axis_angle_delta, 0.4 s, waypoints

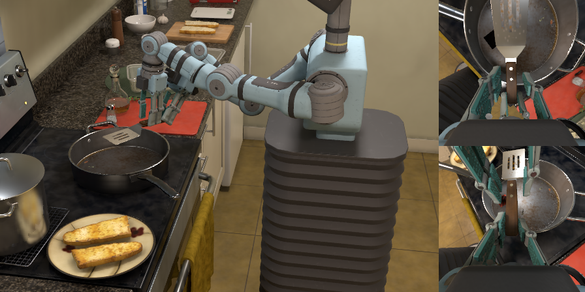R 526 -25 145, 33 62 -71, 85 -52 -6, 25. L 560 31 170, 13 3 -99, 83 -56 9, 43. Camera 67 1726 1025, 14 -87 -48, -99 -16 0

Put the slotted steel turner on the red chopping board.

right position: -0.3 -5.6 -1.2; rotation: 0.33 0.26 -0.91 5.2; gripper: 0.0
left position: 2.6 5.4 3.3; rotation: -0.20 -0.87 -0.45 7.5
